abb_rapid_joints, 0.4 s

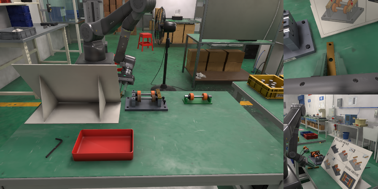R joints -48 72 128 -123 61 21, 383 164 18, 74 -29 -61, -36 -93 0, 17. Torso joints 532. Base. Camera 1335 141 504, -88 13 -46, 14 99 2
MoveAbsJ [-47.8,71.7,128.3,-122.6,61.4,21.3], vmax, fine, tool0;
g_MoveTo 17.4;
Set_torso [532.3];
Set_base [0.0,0.0,0.0];

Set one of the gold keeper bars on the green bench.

MoveAbsJ [-47.5,71.5,128.3,-123.1,61.0,21.4], vmax, fine, tool0;
g_MoveTo 30.4;
Set_base [0.0,-0.1,0.0];
